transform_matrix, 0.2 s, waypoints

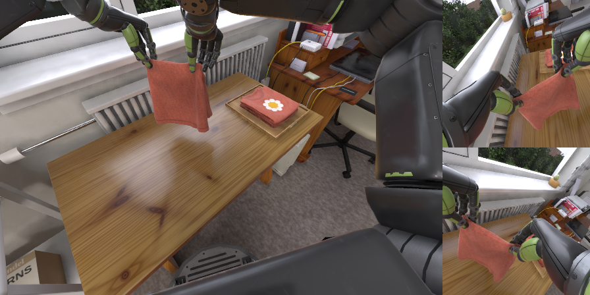R 555 -61 287, 14 19 -97, 91 -42 5, 3, tips 17 38 125, 22 53 126, 5 57 124, -13 48 122, -28 50 109. L 618 53 283, -9 -21 -97, -82 57 -4, 2, tips 15 -36 125, 21 -53 126, 9 -53 126, -13 -47 121, -28 -49 109. Base. Head -14 52. Camera 96 -18 508, 60 -15 -79, -25 -97 0
right matrix: 0.399 0.906 0.140 0.555 0.887 -0.420 0.192 -0.061 0.233 0.048 -0.971 0.287; gripper: 0.003; thumb: 0.017 0.038 0.125; index: 0.022 0.053 0.126; middle: 0.005 0.057 0.124; ring: -0.013 0.048 0.122; little: -0.028 0.050 0.109
left matrix: -0.566 -0.819 -0.094 0.618 -0.793 0.572 -0.210 0.053 0.225 -0.045 -0.973 0.283; gripper: 0.002; thumb: 0.015 -0.036 0.125; index: 0.021 -0.053 0.126; middle: 0.009 -0.053 0.126; ring: -0.013 -0.047 0.121; little: -0.028 -0.049 0.109
base: 0.000 0.000 0.000
head: -0.248 0.900

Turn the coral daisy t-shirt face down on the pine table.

right matrix: 0.309 0.943 0.120 0.568 0.922 -0.328 0.205 -0.070 0.233 0.047 -0.971 0.290; gripper: 0.000; thumb: 0.021 0.081 0.099; index: 0.018 0.026 0.112; middle: 0.004 0.047 0.120; ring: -0.013 0.049 0.122
left matrix: -0.479 -0.875 -0.073 0.619 -0.848 0.483 -0.219 0.051 0.227 -0.043 -0.973 0.286; gripper: 0.000; thumb: 0.021 -0.081 0.099; index: 0.019 -0.026 0.113; middle: 0.005 -0.038 0.119
